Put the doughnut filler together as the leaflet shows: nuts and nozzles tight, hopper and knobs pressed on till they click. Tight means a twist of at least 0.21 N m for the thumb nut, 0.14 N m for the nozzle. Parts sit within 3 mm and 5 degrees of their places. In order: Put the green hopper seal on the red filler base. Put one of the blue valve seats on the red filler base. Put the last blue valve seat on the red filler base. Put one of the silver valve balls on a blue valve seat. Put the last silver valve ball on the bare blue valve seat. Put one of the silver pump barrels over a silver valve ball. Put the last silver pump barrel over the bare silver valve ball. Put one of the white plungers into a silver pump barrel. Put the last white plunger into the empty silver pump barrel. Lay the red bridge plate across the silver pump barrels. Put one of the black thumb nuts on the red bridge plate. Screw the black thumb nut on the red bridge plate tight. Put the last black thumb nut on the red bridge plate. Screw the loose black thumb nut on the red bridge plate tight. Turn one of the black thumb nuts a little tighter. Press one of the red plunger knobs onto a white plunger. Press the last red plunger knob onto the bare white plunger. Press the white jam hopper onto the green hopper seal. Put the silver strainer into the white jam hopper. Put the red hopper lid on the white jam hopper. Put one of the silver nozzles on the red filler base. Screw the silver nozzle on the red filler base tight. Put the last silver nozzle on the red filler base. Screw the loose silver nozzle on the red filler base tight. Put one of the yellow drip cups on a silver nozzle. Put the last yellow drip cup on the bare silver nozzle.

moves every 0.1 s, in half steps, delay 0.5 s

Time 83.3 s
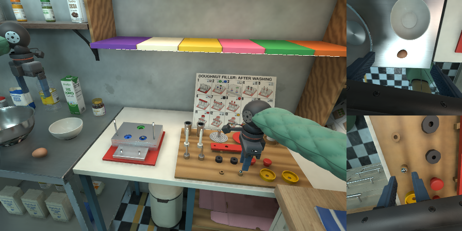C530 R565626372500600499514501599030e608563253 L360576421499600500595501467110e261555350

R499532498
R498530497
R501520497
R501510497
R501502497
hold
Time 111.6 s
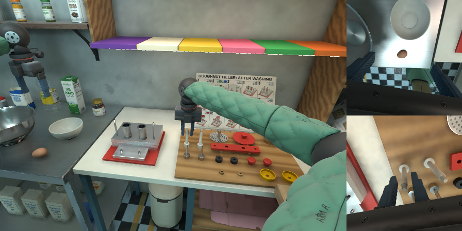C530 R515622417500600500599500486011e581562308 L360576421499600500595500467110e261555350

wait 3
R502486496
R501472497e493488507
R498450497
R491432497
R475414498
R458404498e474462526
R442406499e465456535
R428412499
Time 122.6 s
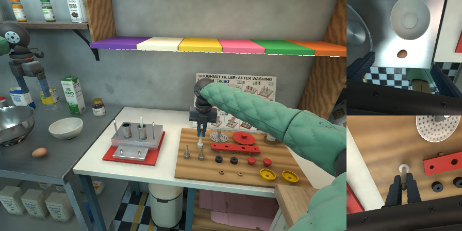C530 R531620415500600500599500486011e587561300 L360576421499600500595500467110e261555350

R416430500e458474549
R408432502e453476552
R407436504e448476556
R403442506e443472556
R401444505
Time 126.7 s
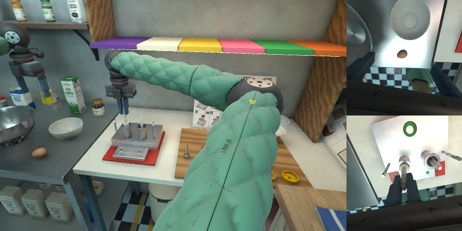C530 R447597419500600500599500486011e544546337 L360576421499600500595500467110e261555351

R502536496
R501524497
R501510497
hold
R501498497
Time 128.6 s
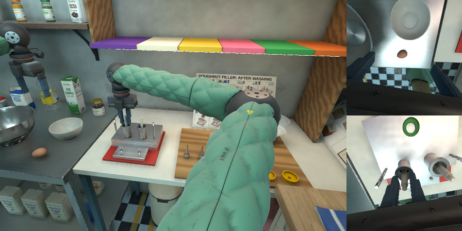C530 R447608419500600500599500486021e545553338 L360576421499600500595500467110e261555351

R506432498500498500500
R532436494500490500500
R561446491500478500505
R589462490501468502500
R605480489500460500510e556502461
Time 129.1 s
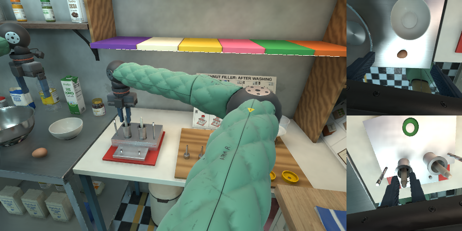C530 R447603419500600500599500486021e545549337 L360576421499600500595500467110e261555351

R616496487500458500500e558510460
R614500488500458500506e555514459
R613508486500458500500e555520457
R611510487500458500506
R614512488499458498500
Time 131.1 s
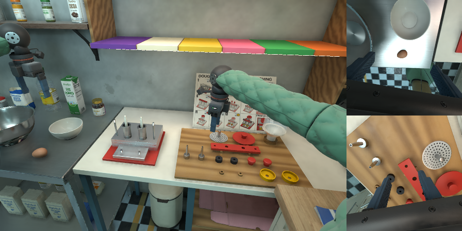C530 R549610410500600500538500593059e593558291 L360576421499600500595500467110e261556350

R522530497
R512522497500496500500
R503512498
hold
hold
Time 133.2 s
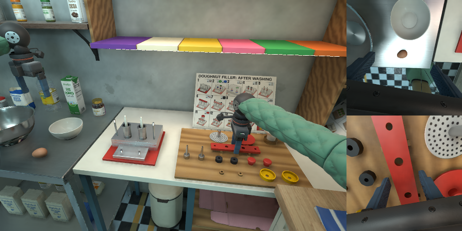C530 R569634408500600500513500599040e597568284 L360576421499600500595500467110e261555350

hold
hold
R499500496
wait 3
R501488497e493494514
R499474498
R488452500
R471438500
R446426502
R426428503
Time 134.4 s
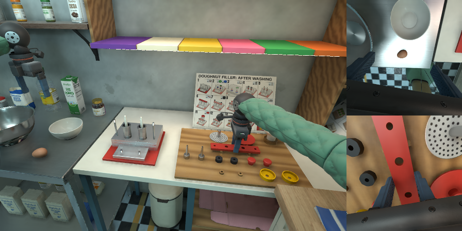C530 R568634407500600500513501599040e597568284 L360576421499600500595500467110e261555350

R409434507e475476545 Le509502511
R405440507e471474550
R400444508500500500500e467478555
R396446506e466484553
R395448507e462484556
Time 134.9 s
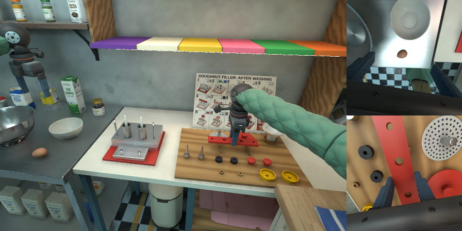C530 R561621408500600500513500599040e595562286 L360576421499600500595501467110e260555350

R399454506e461490557
R397454510e453482564
R397460507500502500500
R395462507
R395460507
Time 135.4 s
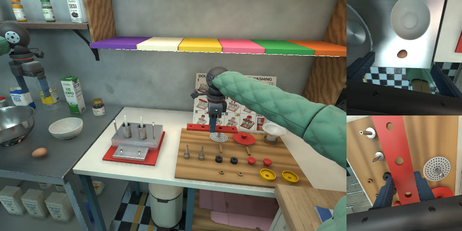C530 R535607410500600500513500599040e589556297 L360576421499600500595500467110e261556350

R397464507e442484564
R396468508e439488564
R396470508e436490563
R390474507e432492564
R390478507e427492564
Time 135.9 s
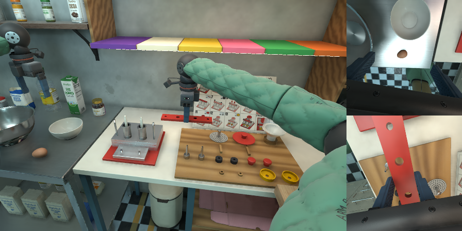C530 R508597413500600500514500599040e578551310 L360576421499600500595500467110e261555350

R393486508e428496559
R399494506e429502556
R415504505e435508550
R437514503e450514537
R458524501e462522530
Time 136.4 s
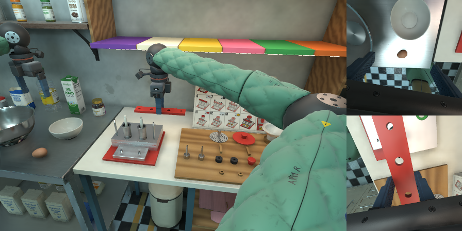C530 R480590416500600500514500599040e564546324 L360576421499600500595500467110e261555350

R477526498e478520517
R492520495
R501510494
hold
R501496497500502500500
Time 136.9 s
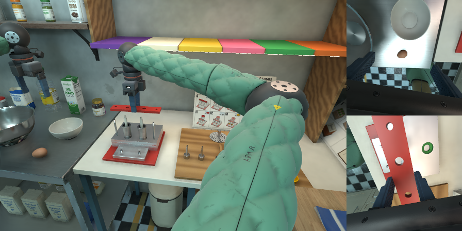C530 R458592418500600500514500599040e552547333 L360576421499600500595500467110e261554350

hold
hold
hold
hold
R503494498
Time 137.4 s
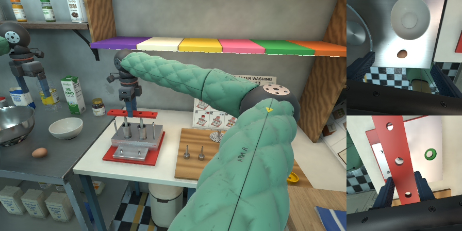C530 R456596417500600500514500599040e551548333 L360576421499600500595500467110e261555350

hold
hold
hold
R503496498
R503500498
R503506498
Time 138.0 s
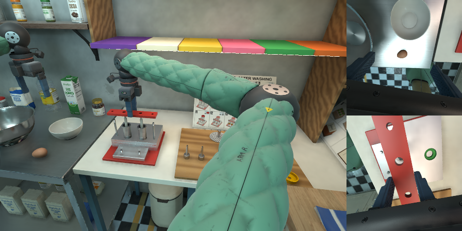C530 R456596418500600500515500599040e551548333 L360576421499600500595500467110e261555350

R502512499
R502514499
R501514497
R502512496
R502508496
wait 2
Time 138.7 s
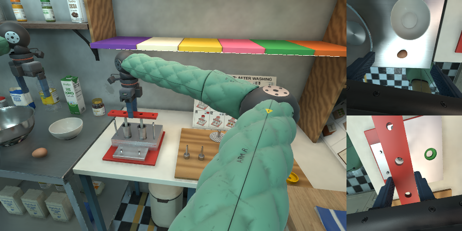C530 R457599418500600499515500599040e551550333 L360576421499600500595500467110e261555350

hold
R501498497
R499500498
R499504498
R501508497
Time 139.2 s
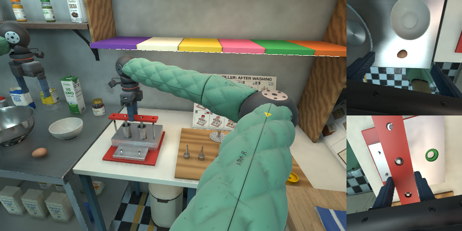C530 R457602418500600500515500599040e552551333 L360576421499600500595500467110e261555350

R502512496
R502512496
hold
R501498497
hold
hold
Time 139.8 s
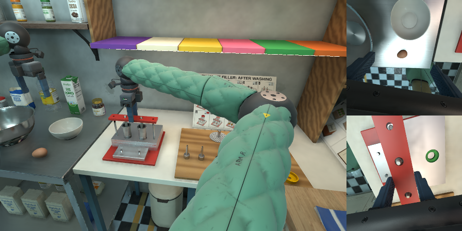C530 R457604418500600500515500599040e551553334 L360576421499600500595500467110e261555350

R501498497
R501500497
R501508497
R501516497
R502520496
R502516496
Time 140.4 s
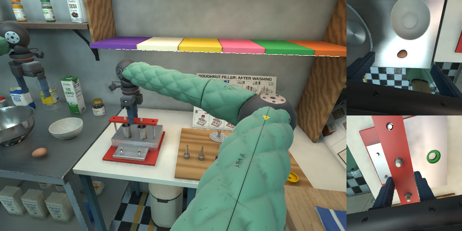C530 R457605418500600500515500599040e551554334 L360576421499600500595500467110e261555350

R502506496
hold
R501496497
hold
hold
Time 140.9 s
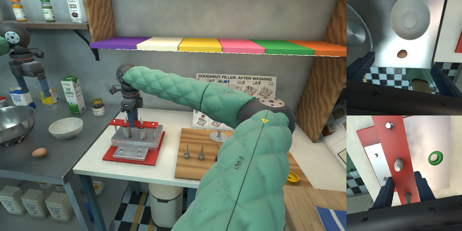C530 R457610418500600500515500599040e552556334 L360576421499600500595500467110e261555350

hold
R501498497500500500514
R502498496500500500509
hold
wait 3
R501496497
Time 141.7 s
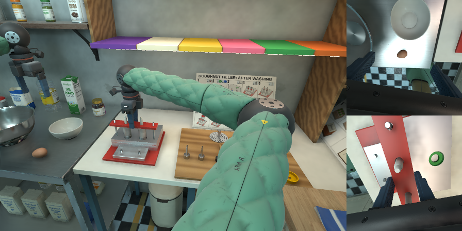C530 R456610418500600499514501599043e552557334 L360576421499600500595500467110e261555350

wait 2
R501484497e488496508
R503470498e488488508
R513448494e497476499
R527436490
R557434482501498502500
R587444472500494500503
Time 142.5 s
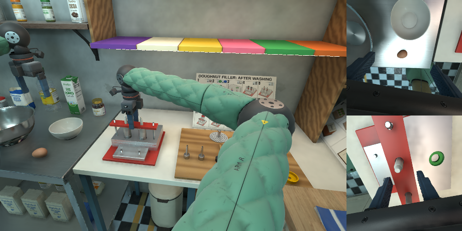C530 R457610418500600499514501599049e552556334 L360576421499600500595500467110e261555350

R607468463500494500500e566494447
R612484463500494500497e565500446
R615498463500494500500e564512444
R613510464500492500493e563518440
R611520466500494500500e559524440
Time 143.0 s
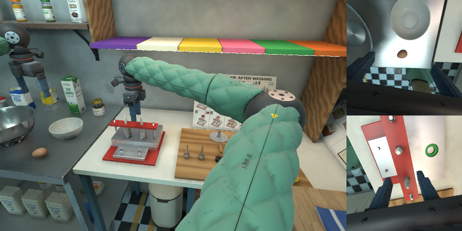C530 R465597416500600500514500599049e560549327 L360576421500600500595500467110e261555351

R609522465500494500500e553522442
R611528466500494500500e550526441
R611530466500494500500e546524442
R609538465499494498500e543528441
R606542464499494498503e540528440
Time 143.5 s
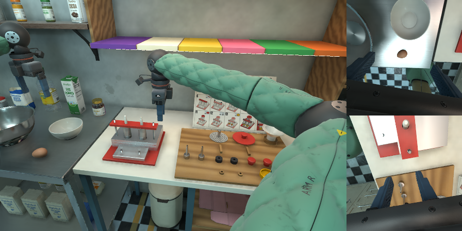C530 R493596407500600500507500600045e578551310 L360576421499600500595501467110e261555350

R601548468500494500500e535526444
R600554470500494500500
R592562473500496500496
R580562476500496500500
R557556482
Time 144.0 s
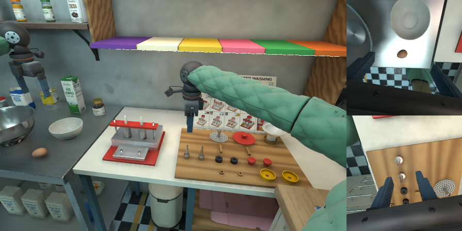C530 R521605399500600500502500600045e592556291 L360576421499600500595500467110e261555350

R536550486500498500500
R521536491e500516500
R509524496e498508504
R503512498
hold
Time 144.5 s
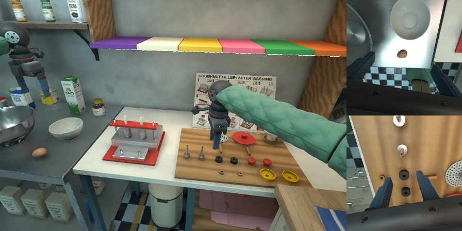C530 R544620393500600500498500600044e600563278 L360576421499600500595500467110e261555350

hold
hold
R501496497
hold
hold
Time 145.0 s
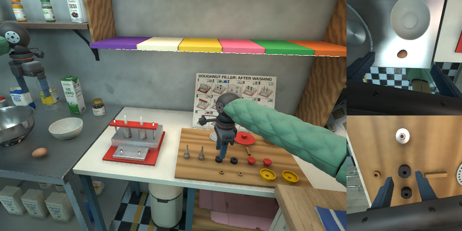C530 R548628392500600500497500600044e600565276 L360576421499600500595501467110e260554350

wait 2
R499506498
R499518498
R500530500
R502534499
R502530499
R501520497
R501510497
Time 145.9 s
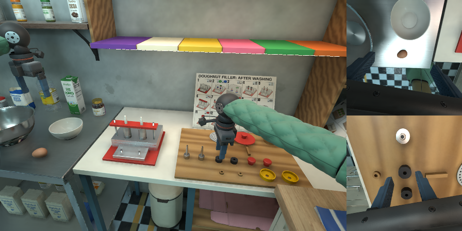C530 R547629392500600500497500600044e600566276 L360576421499600500595500467110e261554350

R501502497
hold
R502496499500500500475
hold
R501498497
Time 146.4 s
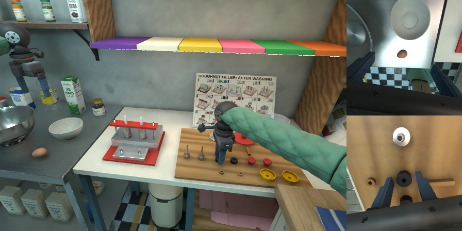C530 R547636392500600500497500600044e600569277 L360576421499600500595500467110e261554350

hold
hold
hold
R501486497
R501470497
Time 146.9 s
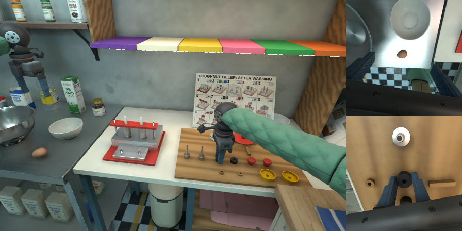C530 R547637392500600499497501600029e600569277 L360576421499600500595500467110e261554350

R496446501500496500500e496478512
R487430502500492500500
R462416508500480500500
R435416514500468500500
R415420520500458500500
R407430522500452500500e462472570
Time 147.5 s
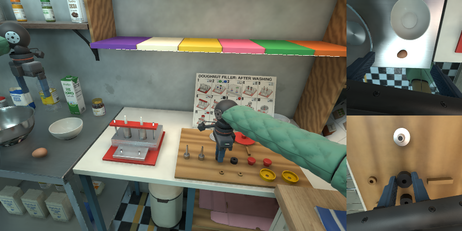C530 R547632392500600500496500600028e600567277 L360576421499600500595500467110e261555350

R401440524500450500500e455472577
R398444526500448500500e454480576
R398454523501448502500e447486580
R395452526501446502500
R395462523500446500500
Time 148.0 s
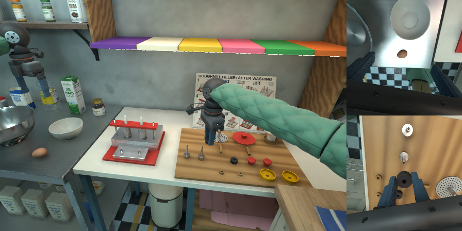C530 R531612396500600500468500595028e595559287 L360576421499600500595500467110e261555350

R392462525500444500500
R390464526501444502500e432486578
R391468523501444502500
R389470524501444502500
R389476524500444500500
